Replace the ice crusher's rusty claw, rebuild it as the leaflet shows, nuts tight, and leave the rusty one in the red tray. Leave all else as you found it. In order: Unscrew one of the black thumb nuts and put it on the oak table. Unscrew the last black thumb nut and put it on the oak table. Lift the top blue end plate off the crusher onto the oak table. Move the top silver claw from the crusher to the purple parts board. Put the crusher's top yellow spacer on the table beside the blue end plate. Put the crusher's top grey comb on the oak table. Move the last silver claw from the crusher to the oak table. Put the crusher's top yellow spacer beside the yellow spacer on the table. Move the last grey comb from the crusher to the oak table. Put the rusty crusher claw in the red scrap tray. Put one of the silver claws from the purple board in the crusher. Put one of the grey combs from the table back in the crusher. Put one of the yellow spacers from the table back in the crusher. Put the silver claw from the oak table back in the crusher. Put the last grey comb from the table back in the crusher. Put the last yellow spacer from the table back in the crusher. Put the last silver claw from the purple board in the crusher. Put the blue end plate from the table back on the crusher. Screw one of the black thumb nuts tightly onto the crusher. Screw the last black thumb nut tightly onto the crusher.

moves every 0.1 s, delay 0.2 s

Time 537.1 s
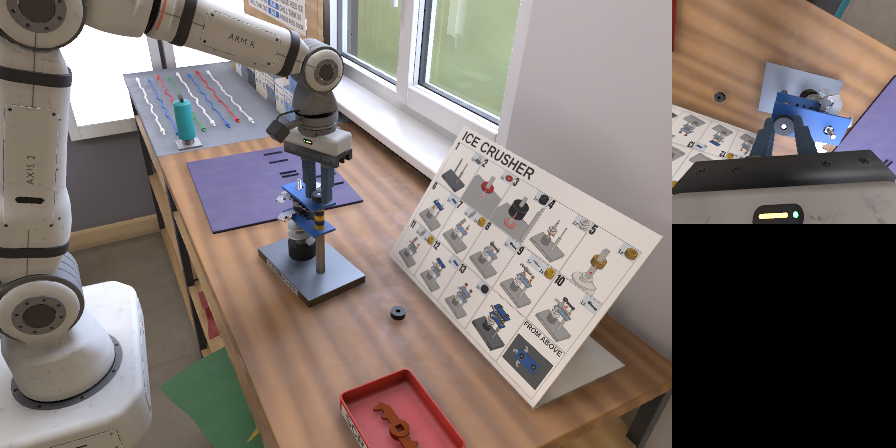C533 R492617446500600500425500566025e415526404

R500500500500500500500
hold
R500500500500500500514
R500500500500500500510
hold
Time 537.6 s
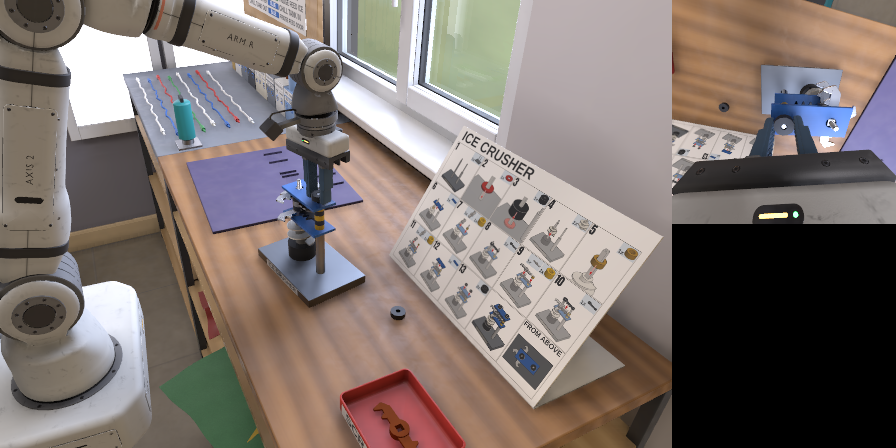C533 R492617446500600500432500573025e415526404

hold
R500500500500496500500
R500500500500477500500
R500500500500457500500
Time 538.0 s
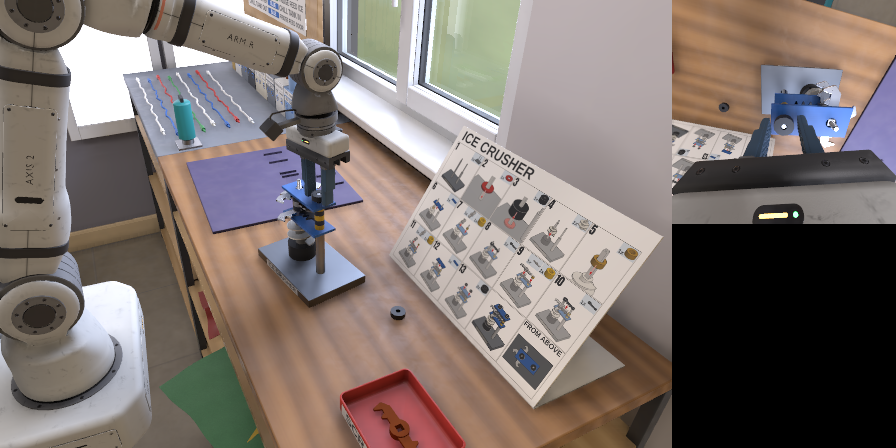C533 R492617446500600500431500573035e415526404

R500500500499447500500
R500500500499445500500
R500499500500446500500
R499499500500446500500
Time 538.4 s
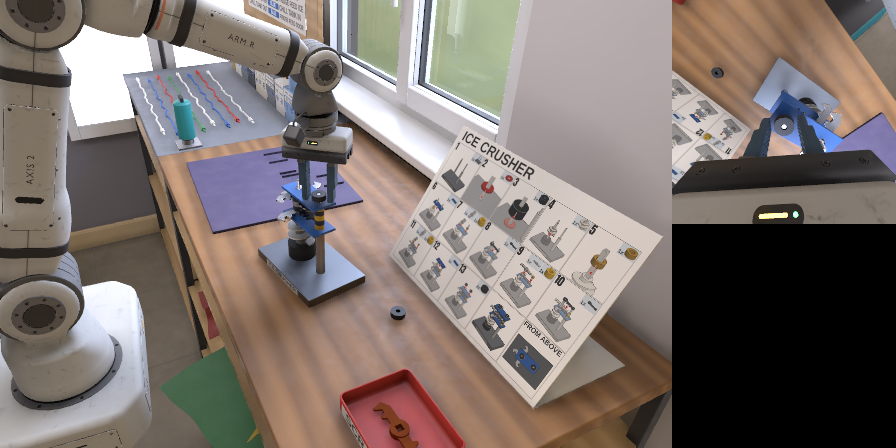C533 R492617446500600500402500517035e415526404

R499500500500445500500
R500500500500445500500
R501500500500446500500
R500500500499446499500
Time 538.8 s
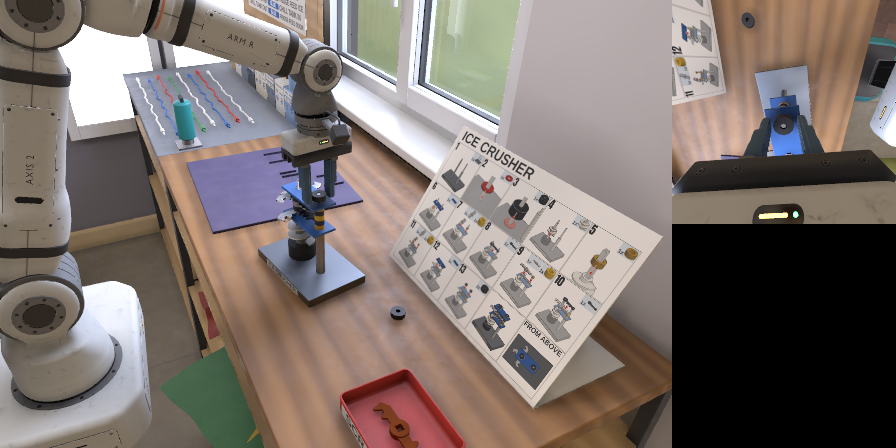C533 R492617446500600500420500440035e415526404

R499500500499446499500
R499499500500445500500
R500499500500445500500
R501500500499446500500
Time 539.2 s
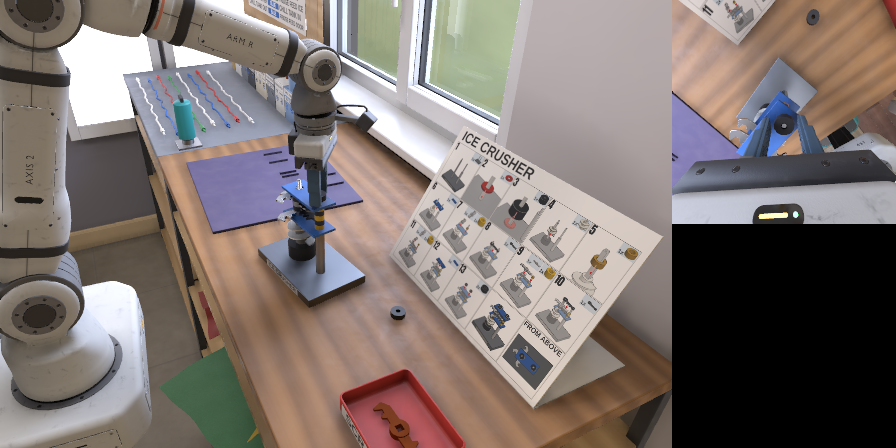C533 R492617446500600500490500401035e415526404

R500500500499446500500
R500500500500445500500
R500499500500445500500
R500499500499446499500
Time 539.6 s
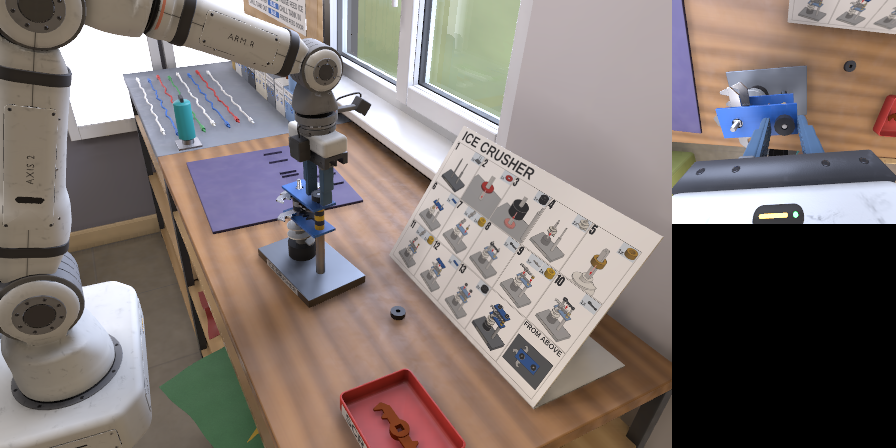C533 R492617446500600500566500425035e415526404

R500500500499446499500
R499500500500446500500
R500500500500446500500
R500500500499445500500
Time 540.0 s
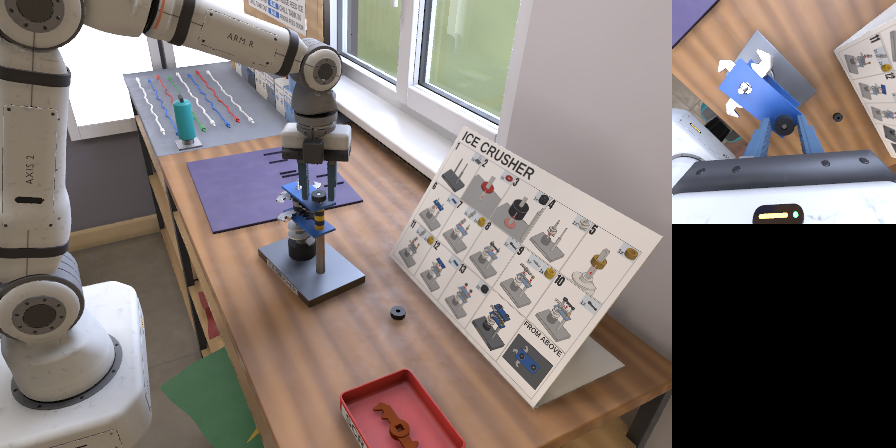C533 R492617446500600500600500497035e415526404

R500500500499445500500
R500500500500446500500
R500500499500446500500
R499500499500445499500
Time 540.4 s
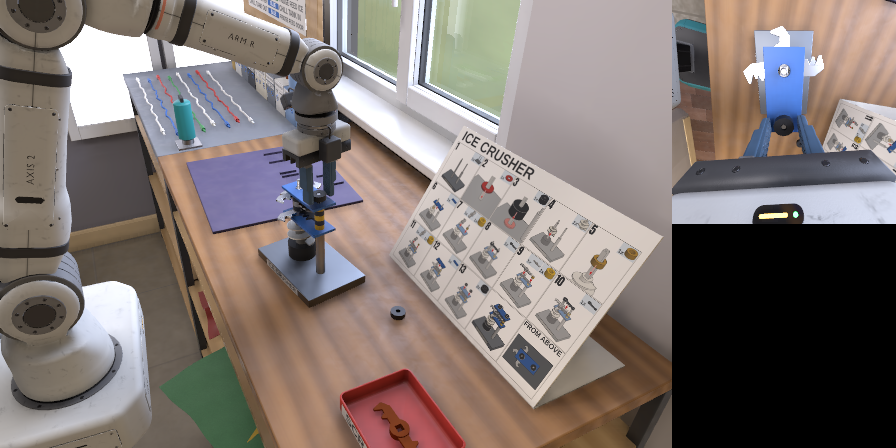C533 R492617446500600500570501571035e415526404

R499500500500445499500
R500499500500450500500
R501499500500469500500
R500500500500489500500
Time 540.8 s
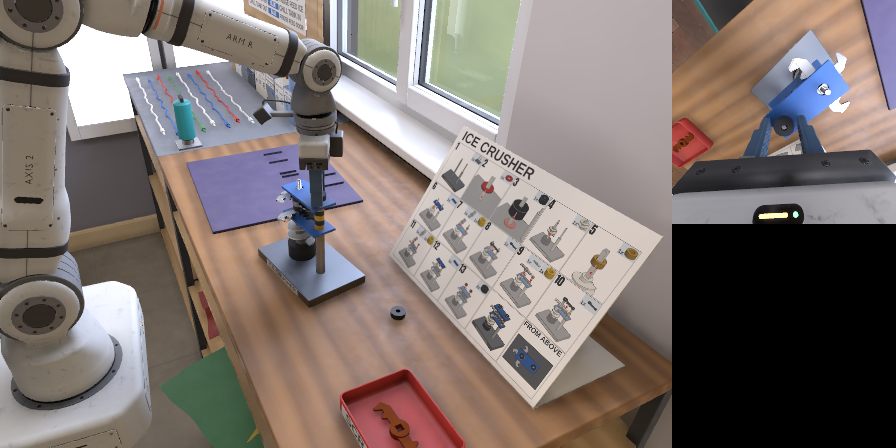C533 R492617446500600500496500600035e414526404

hold
R500500500500500500465
hold
hold
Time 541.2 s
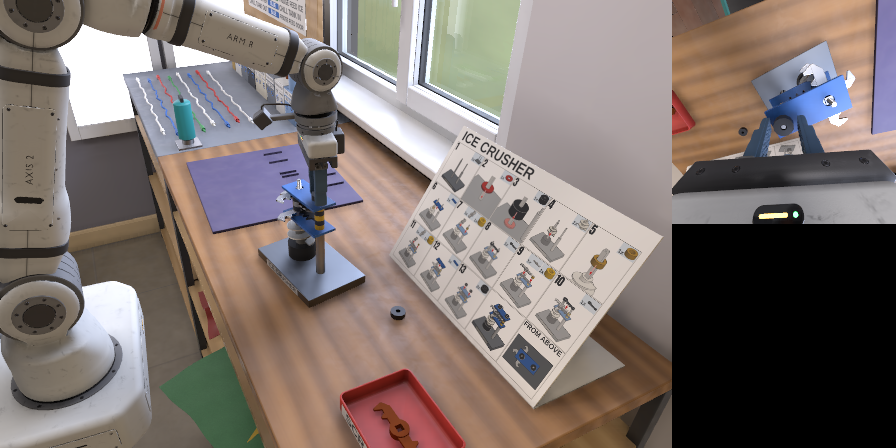C533 R492617446500600500478500597035e415526404

hold
hold
hold
R500500500500504500500
R500500500500523500500
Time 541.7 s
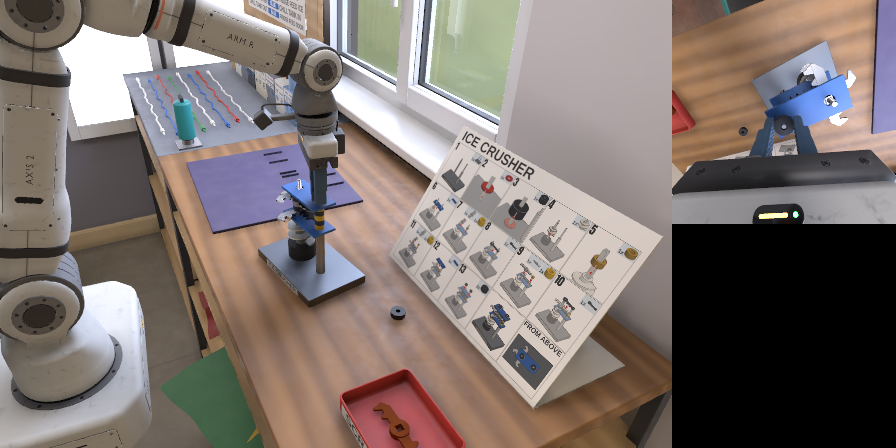C533 R492617446500600500477500597025e415526404

R500500500500543500500
R500500500500552500500
R500500500500554500500
R500500500501555500500
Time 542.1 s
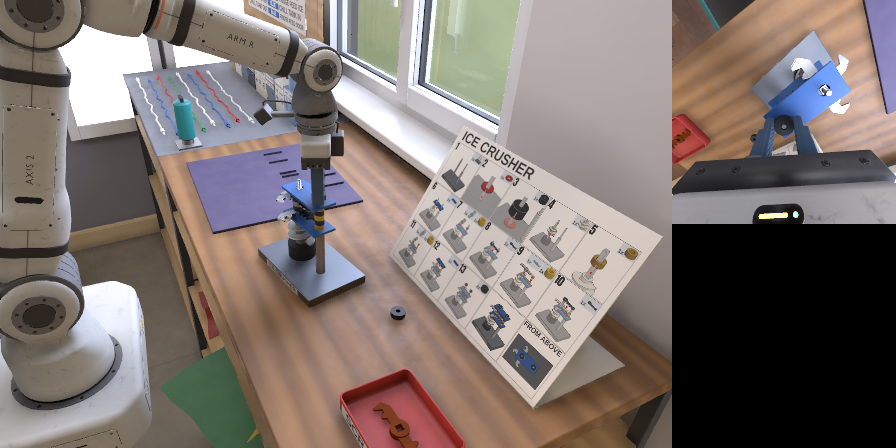C533 R492617446500600500511500599025e415526404

R500500500501555500500
R500500500501554500500
R499500500501554500500
R499500500501555500500
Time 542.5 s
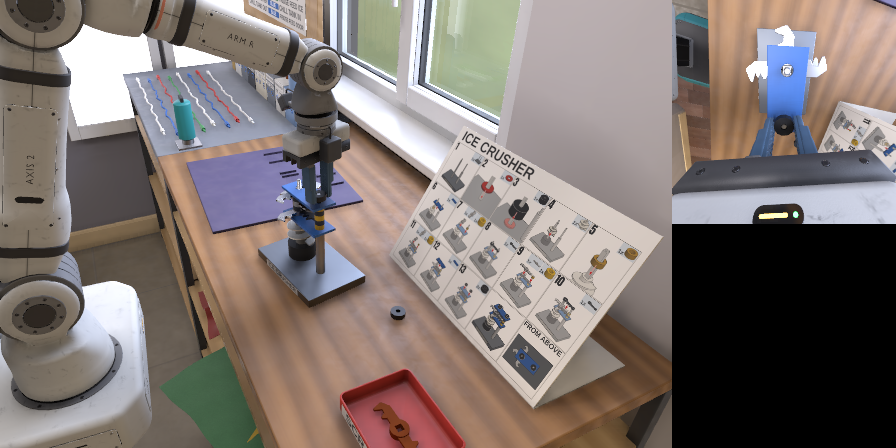C533 R492617446500600500580500560025e415526404

R499499500501555500500
R499499500501555500500
R499500500501554500500
R499500500501554500500
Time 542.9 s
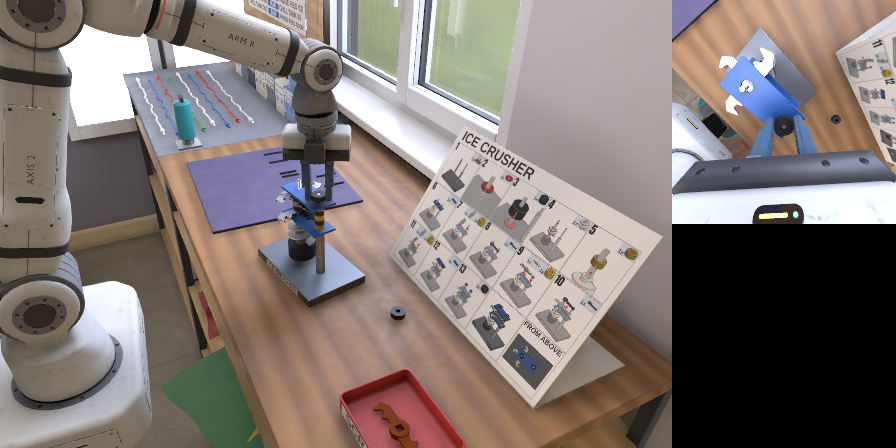C533 R492617446500600499598500482025e415526404

R499500500501555500500
R499500500501555500500
R499500500501554500500
R499500500501554500500
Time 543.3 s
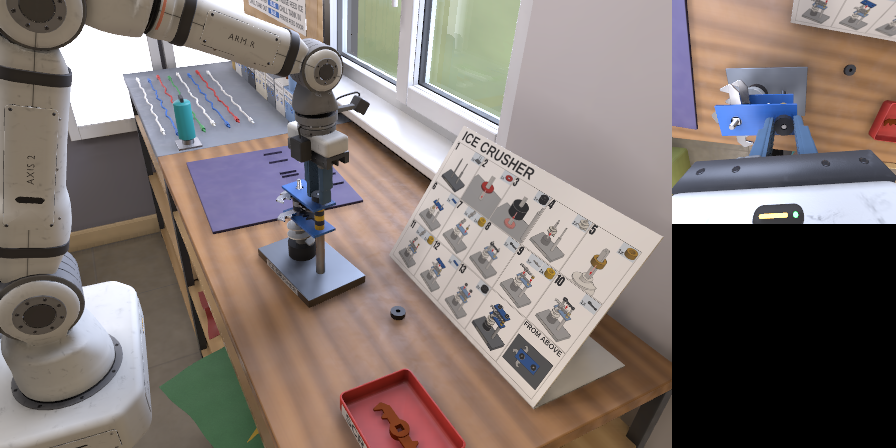C533 R493617446500600499554499416025e415526404

R499500500501555500500
R499500500501555500500
R499500501501555500500
R499500501502554500500
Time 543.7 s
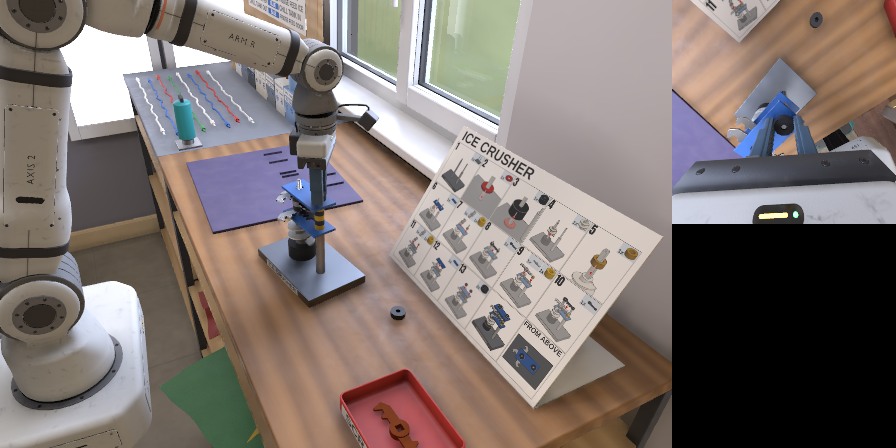C533 R493617446500600499475499403025e415526404

R499500501502554499500
R499500501501555499500
R499499501501555500500
R499499501501554499500
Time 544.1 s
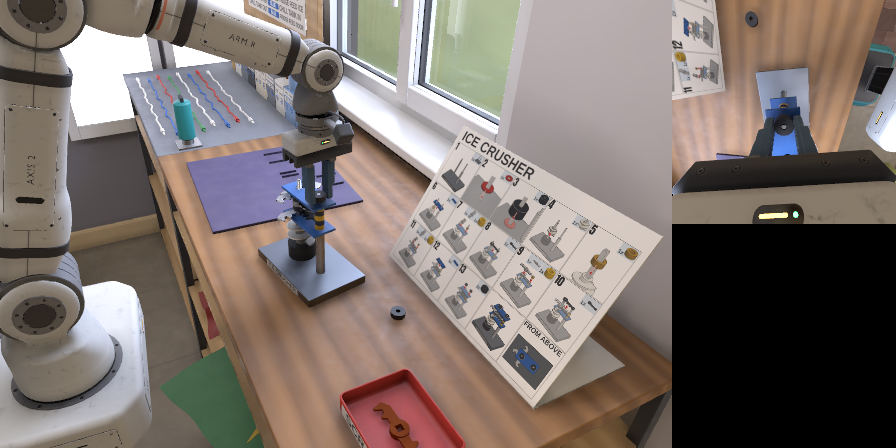C533 R492617446500600499412499452025e415526404

R499499501501554499500
R499499501501555500500
R499499501501551500500
R499499501501532499500
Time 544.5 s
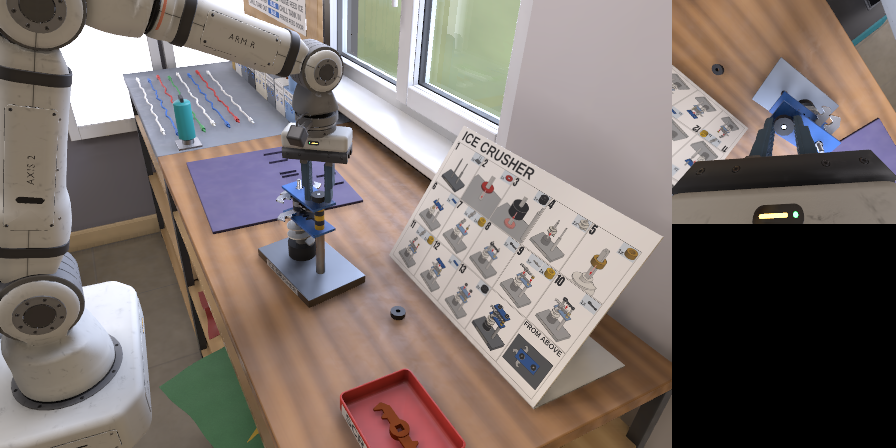C533 R492617446500600499405500532025e415526404

hold
hold
hold
R499499501500500500515
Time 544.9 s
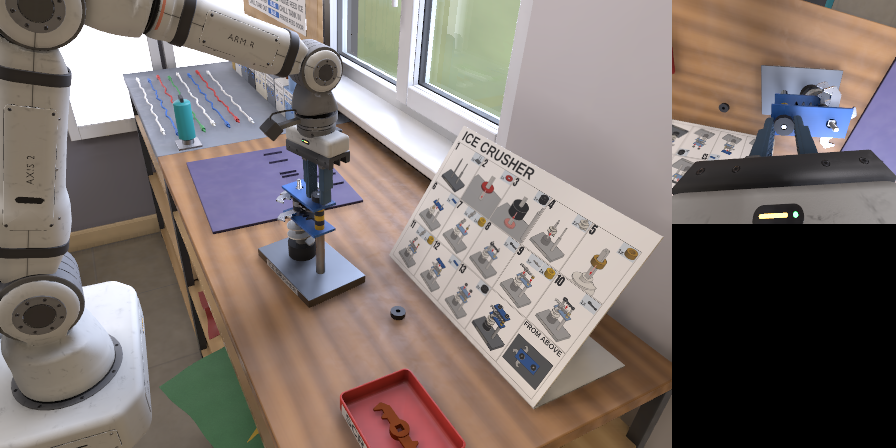C533 R492617446500600500432500573025e415526404

R499499501500500500510
hold
R500500500
R501500500500487500500
R500500500500465500500
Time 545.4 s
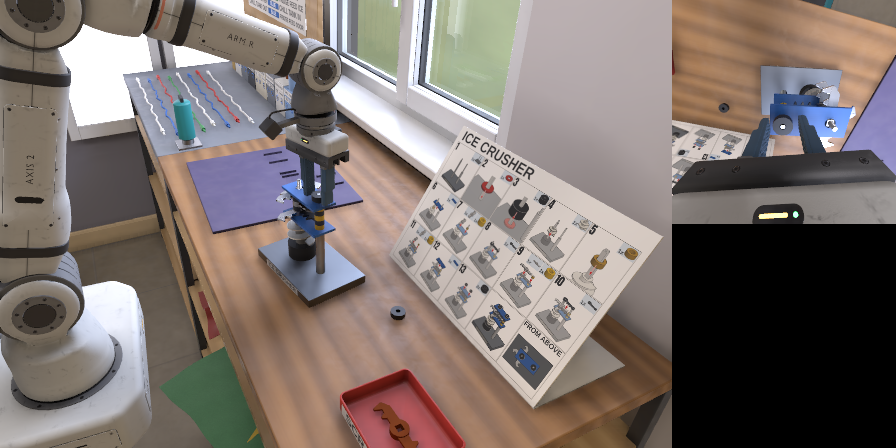C533 R492617446500600500432500573039e415526404

R500500500500451500500
R500500499500446500500
R500500500500446500500
R500500500500446500500
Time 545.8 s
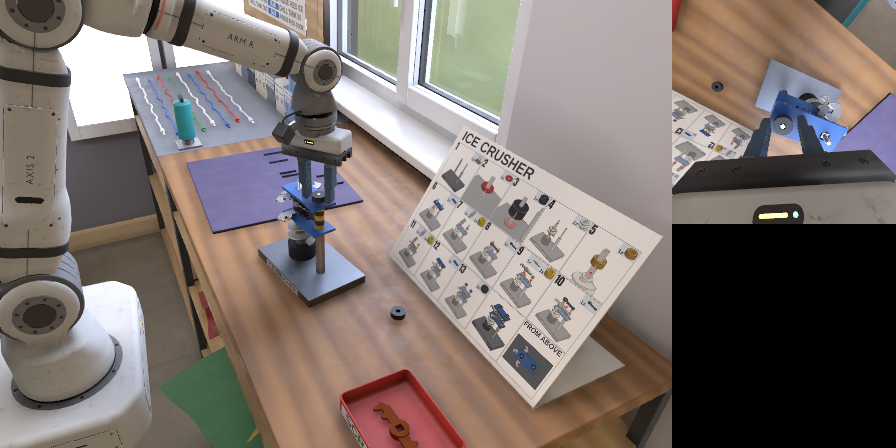C533 R492617446500600500407500537035e415526404

R500499500500445500500
R500499500499445500500
R500500500499446499500
R500500500500446500500
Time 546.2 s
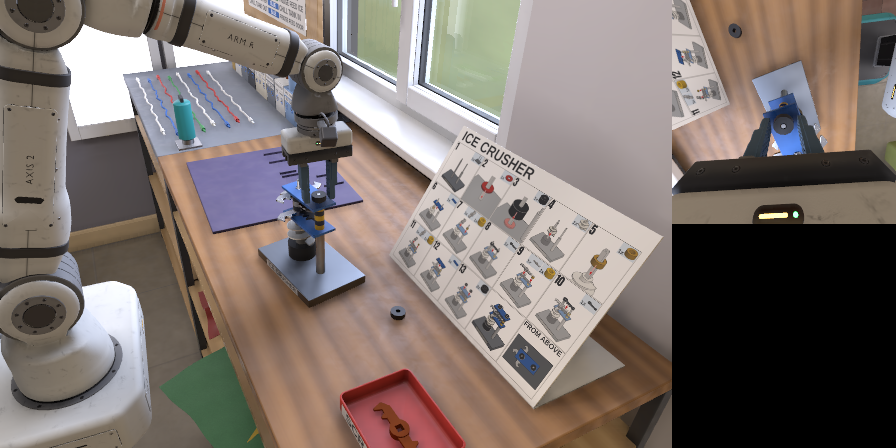C533 R492617446500600500410500457035e415526404

R500500500500445500500
R500500500500445500500
R499500500499446500500
R500500500499446500500
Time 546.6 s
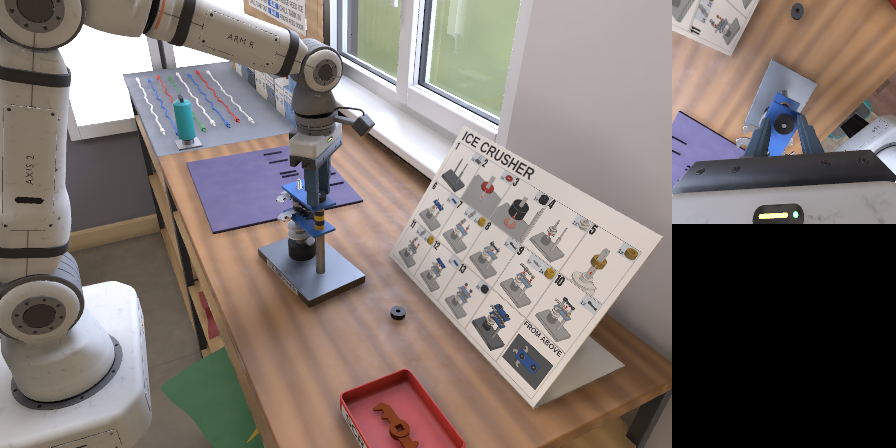C533 R492617446500600500470500405035e415526404

R500500500500445500500
R500500500500445500500
R500499499500446499500
R500500500499446499500
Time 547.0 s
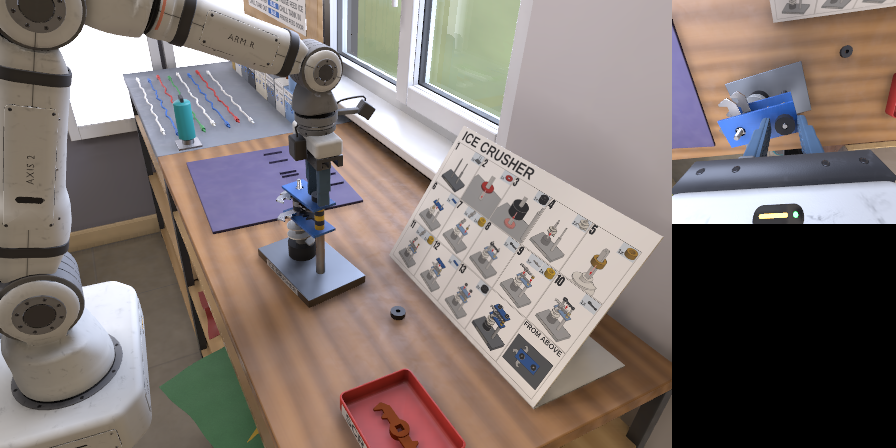C533 R492617446500600500550500413035e415526404

R500500500499446500500
R500500500499445500500
R500500500500445500500
R499499500500446500500
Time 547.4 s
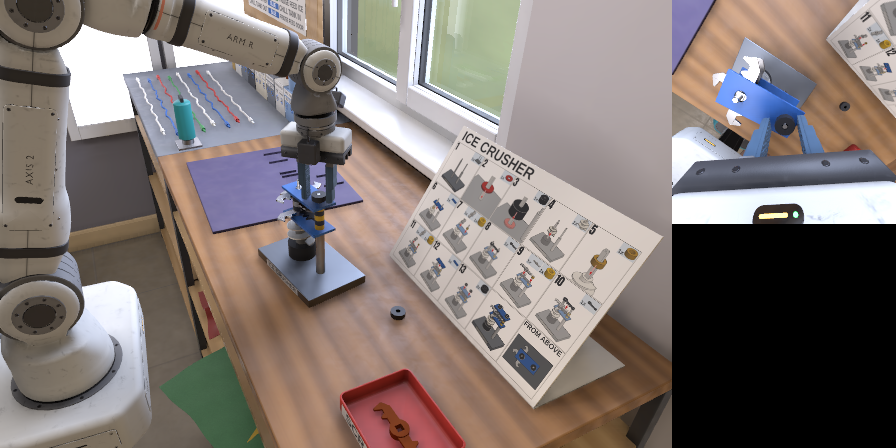C533 R492617446500600500597500477035e415526404

R500499500500446500500
R500500500500446499500
R500500500499446499500
R500500500499445500500
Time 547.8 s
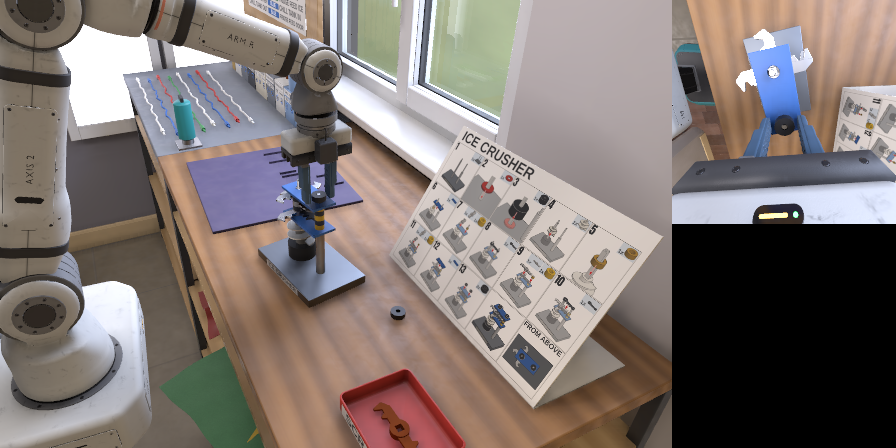C533 R492617446500600500583500556035e415526404

R500500500500445500500
R500500499500446500500
R500499499500458500500
R500500500500479500500
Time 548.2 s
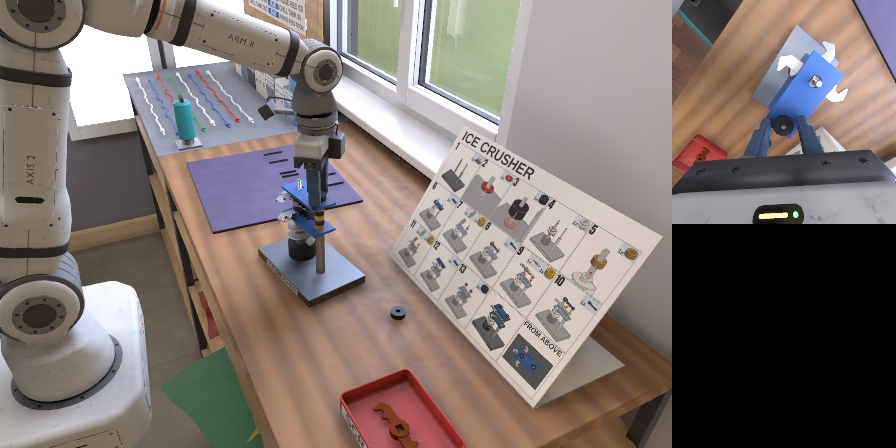C533 R492617446500600500516500599035e415526404

hold
hold
R500499500500501500465
hold
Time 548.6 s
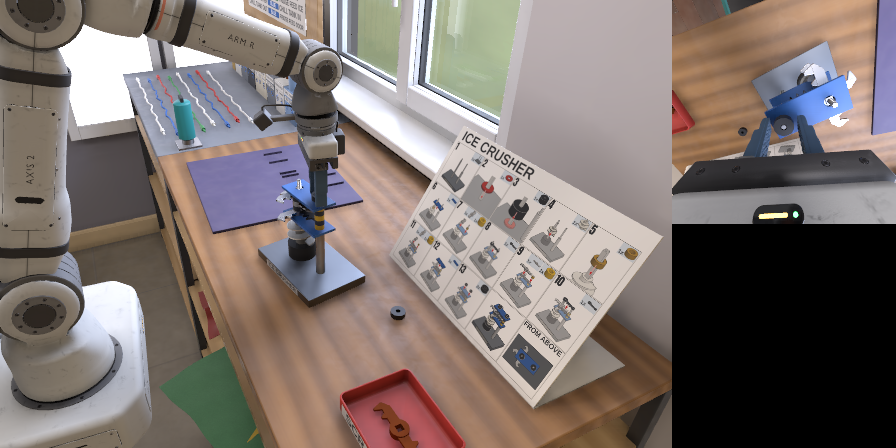C533 R492617446500600500477500597035e415526404

hold
hold
hold
hold
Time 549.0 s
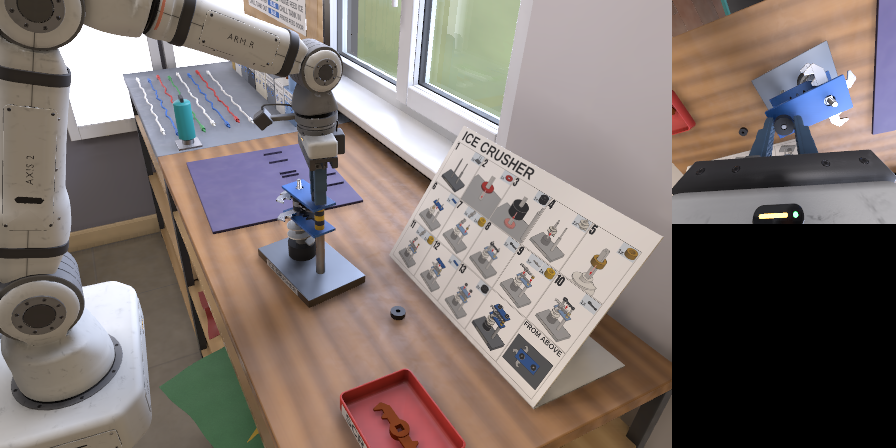C533 R492617446500600500478500597025e415526404

R500500501500512500500
R500500501500534500500
R500500501500549500500
R500500500500554500500
R500500500501555500500
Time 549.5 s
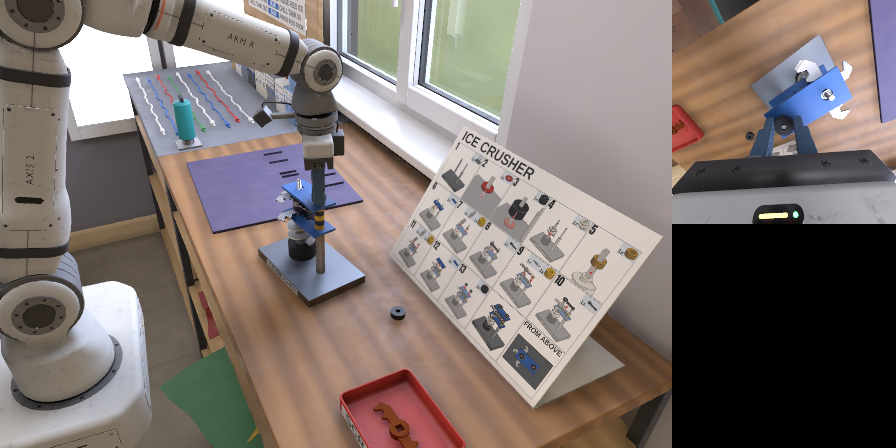C533 R492617446500600500501500600025e415526404

R500500500501555500500
R500500500501554500500
R500500500501554500500
R500500500501555500500
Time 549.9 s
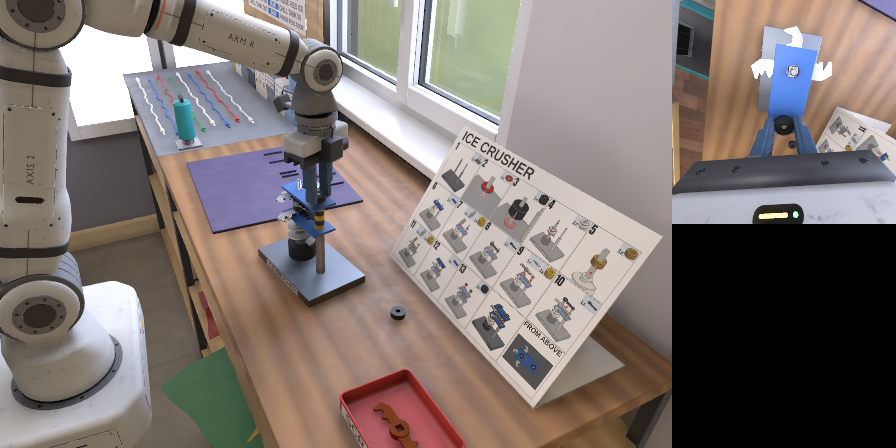C533 R492617446500600500574500568025e415526404

R499500500501555500500
R499500500501555500500
R499500500501555500500
R499500500501554500500
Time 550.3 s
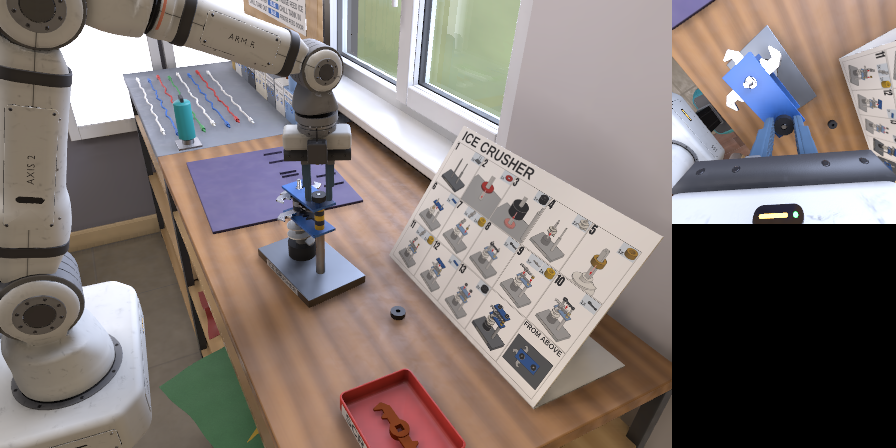C533 R492617446500600500600500492025e415526404

R499500500501554500500
R499500500501554500500
R499500500501555500500
R499500500501555500500
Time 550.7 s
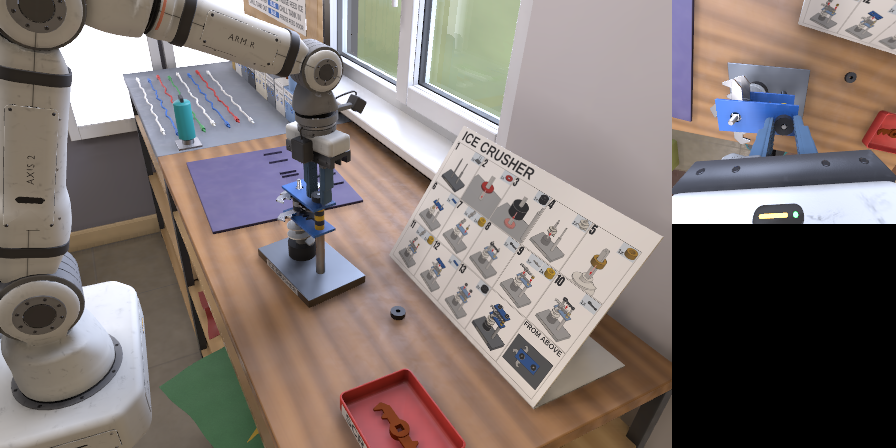C533 R493617446500600500562500422025e415526404

R498500500501554500500
R498500500501554500500
R498500501501555500500
R498500501502555500500
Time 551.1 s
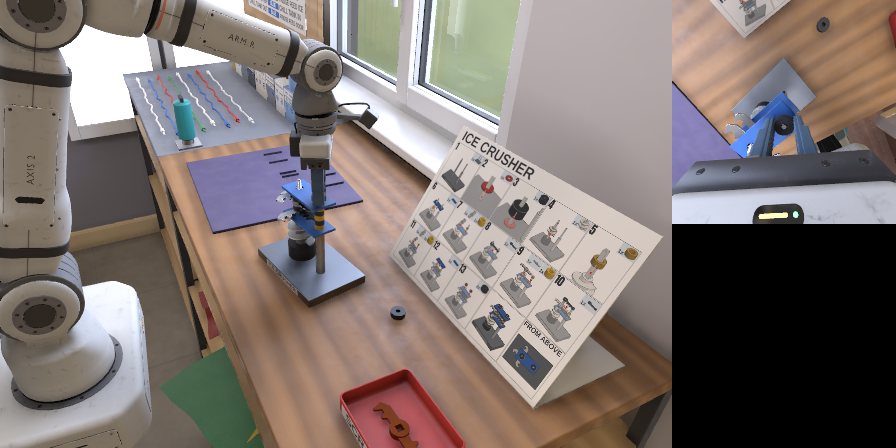C533 R493617446500600499485499401025e415526404

R499500501502554500500
R499500501502554500500
R499500501501555500500
R499500501501555500500
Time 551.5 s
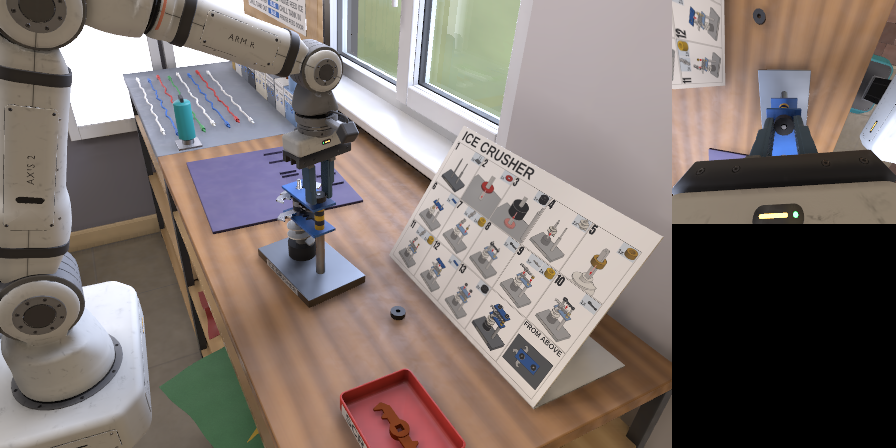C533 R493617446500600499417499444025e415526404

R499500501501554500500
R499500501501554500500
R499500501501555499500
R499500501501543499500
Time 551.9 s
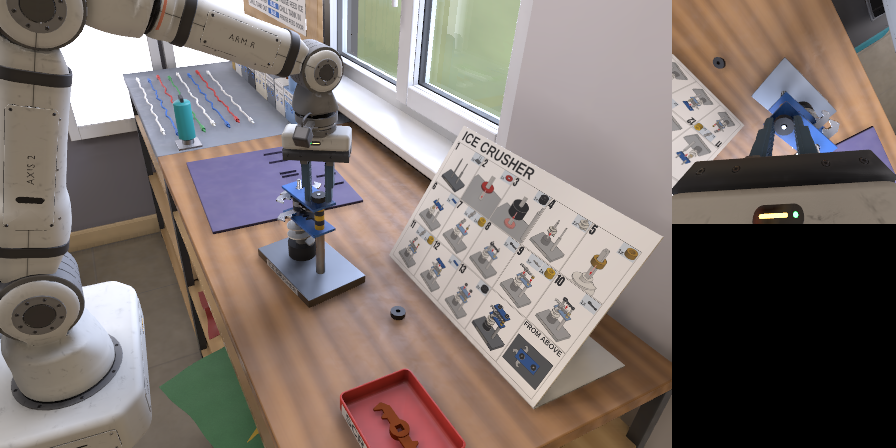C533 R492617446499600499403500522025e415526404

R500500501501520500500
hold
hold
R500500501501500500515
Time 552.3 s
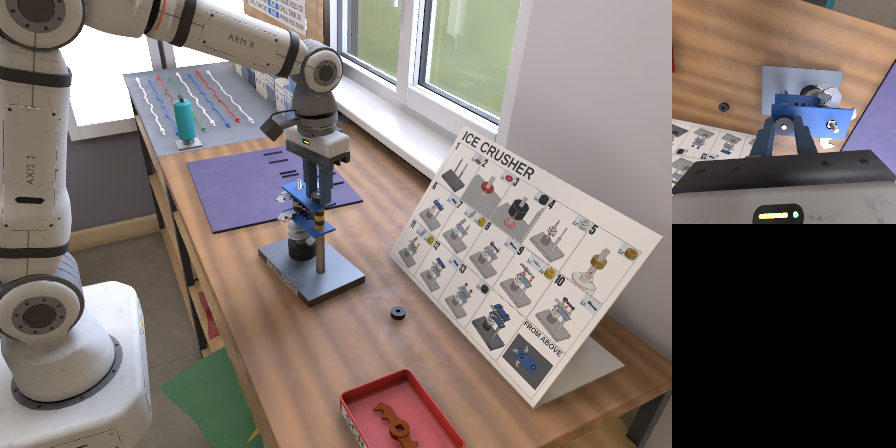C533 R492617446500600499431500573025e415526404

R500500501501500500510
hold
hold
R500500500500496500500
R500500500500477500500
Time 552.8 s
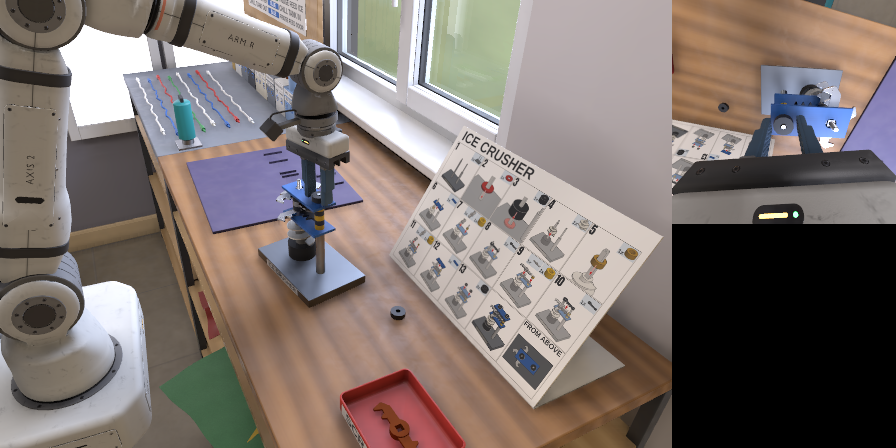C533 R492617446500600500432500573038e415526404

R500500500500457500500
R500500499500448500500
R500500500500446499500
R500499500500445499500
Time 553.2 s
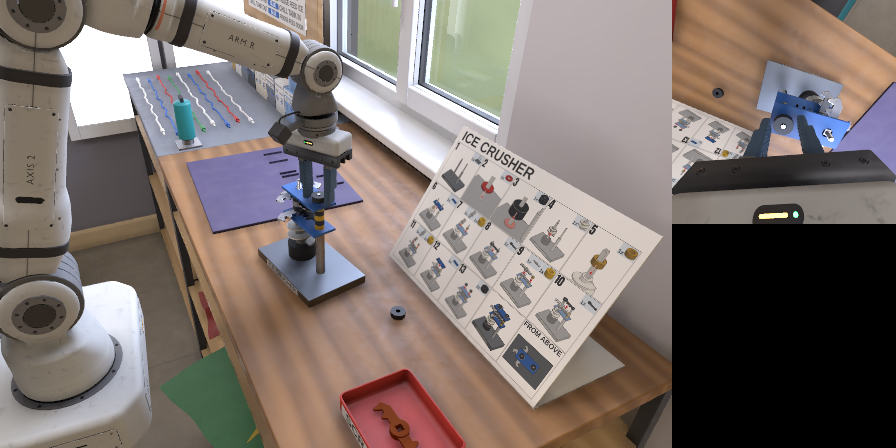C533 R492617446500600500411500546035e415526404

R499499500499445500500
R500500500499446500500
R500500500500446500500
R500500500500445500500
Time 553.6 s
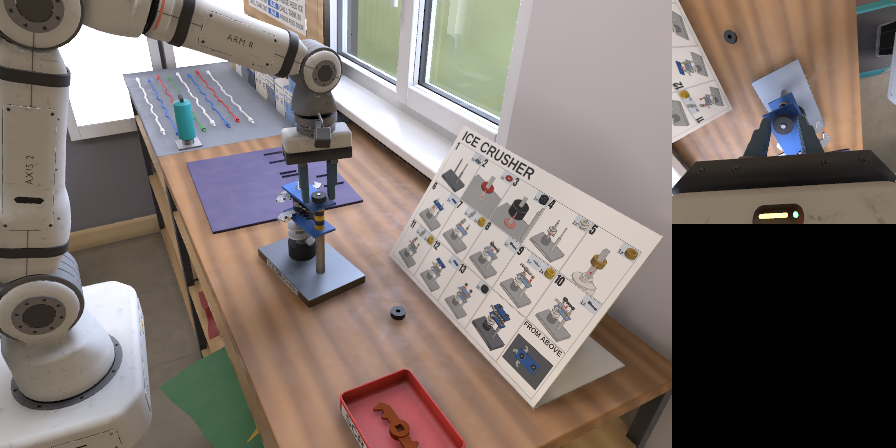C533 R492617446500600500406500467035e415526404

R500500500499445500500
R500500500499446500500
R500500500500446500500
R500499500500446500500
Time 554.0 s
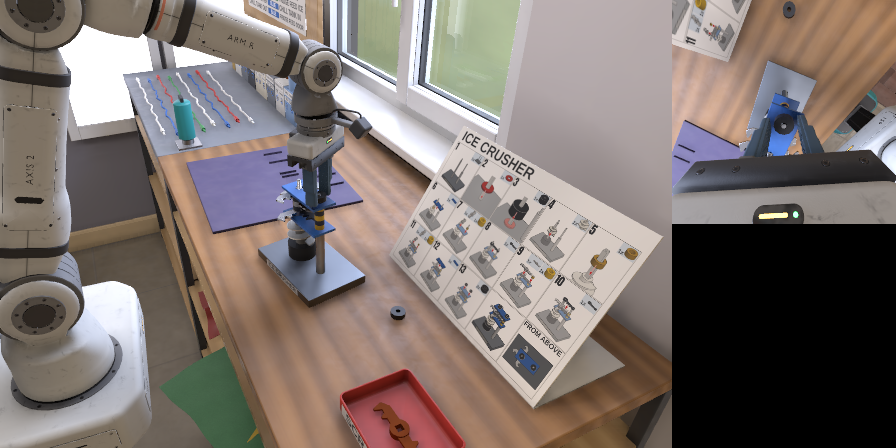C533 R492617446500600500460500408035e415526404

R500500500500445499500
R500500500499445499500
R500500499499446500500
R500500500499446500500
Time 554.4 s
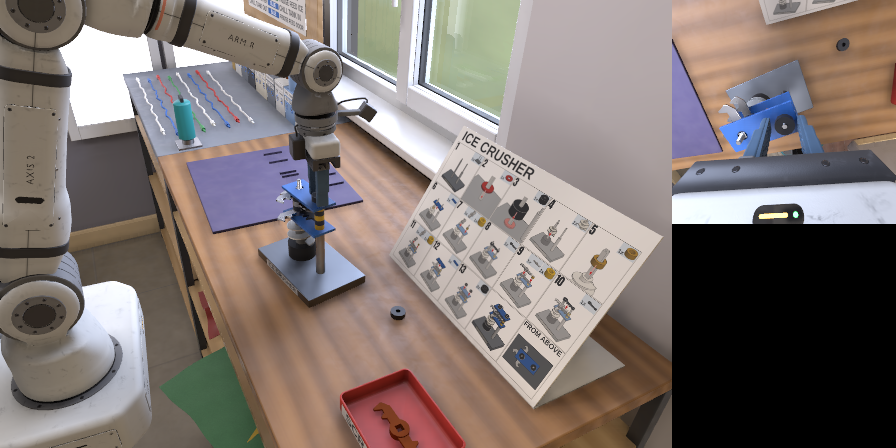C533 R492617446500600500540500408035e415526404

R500500500500446500500
R499499500500445500500
R500499500500445500500
R500500500499446500500
